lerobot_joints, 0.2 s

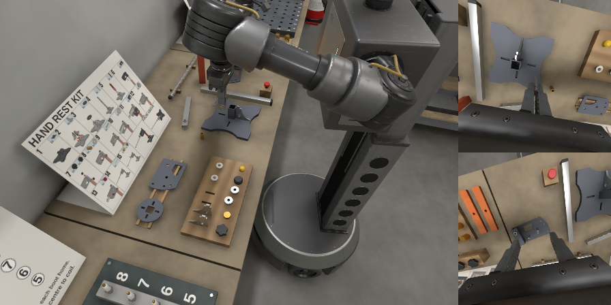R joints 123 48 -111 137 -77 18 -172, 389 -300 190, 0 0 -100, 19 98 0, 60. L joints 110 0 -107 107 -68 15 3, 436 9 134, -1 1 -100, 23 97 1, 5. Torso joints 706. Base. Camera 351 769 771, 5 -64 -77, -100 -9 1
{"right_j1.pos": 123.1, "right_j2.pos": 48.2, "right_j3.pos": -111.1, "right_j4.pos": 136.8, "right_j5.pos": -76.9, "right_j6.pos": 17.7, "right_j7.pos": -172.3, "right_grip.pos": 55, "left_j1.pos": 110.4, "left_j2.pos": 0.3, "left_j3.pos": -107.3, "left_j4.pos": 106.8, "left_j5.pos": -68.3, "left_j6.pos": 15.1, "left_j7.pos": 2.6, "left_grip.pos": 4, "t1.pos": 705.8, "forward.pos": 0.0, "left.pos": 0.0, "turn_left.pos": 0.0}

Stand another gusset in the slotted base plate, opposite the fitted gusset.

{"right_j1.pos": 123.4, "right_j2.pos": 48.2, "right_j3.pos": -111.0, "right_j4.pos": 136.8, "right_j5.pos": -77.0, "right_j6.pos": 18.1, "right_j7.pos": -172.2, "right_grip.pos": 55, "left_j1.pos": 109.5, "left_j2.pos": -4.9, "left_j3.pos": -108.2, "left_j4.pos": 101.7, "left_j5.pos": -67.0, "left_j6.pos": 15.3, "left_j7.pos": 2.9, "left_grip.pos": 0, "t1.pos": 703.7, "forward.pos": 0.0, "left.pos": 0.0, "turn_left.pos": 0.0}
